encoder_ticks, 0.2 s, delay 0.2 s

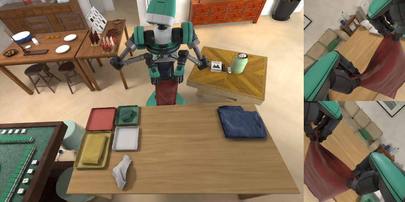R joints 61 46 -56 133 42 -84 52, 440 -62 260, 14 5 -99, 93 34 15, 0, tips 17 32 125, 21 47 124, 4 46 125, -12 47 122, -27 49 109. L joints 36 29 -29 134 30 -98 30, 439 83 261, 14 -5 -99, -93 34 -14, 0, tips 15 -34 124, 22 -49 125, 4 -47 126, -12 -47 122, -28 -49 109. Torso joints 289. Base. Camera 1276 -26 1108, -61 -8 -79, -1 100 -9
2748,2575,1413,3558,2523,1089,2643,0,17,32,125,21,47,124,4,46,125,-12,47,122,-27,49,109,2459,2382,1717,3573,2388,938,2391,0,15,-34,124,22,-49,125,4,-47,126,-12,-47,122,-28,-49,109,289,0,0,2048

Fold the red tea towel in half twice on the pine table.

2749,2573,1413,3556,2523,1087,2643,0,16,43,122,21,42,122,4,43,124,-12,47,122,-27,49,109,2459,2382,1717,3573,2387,939,2391,0,16,-44,121,21,-41,122,5,-44,124,-12,-47,122,-28,-49,109,289,0,0,2048
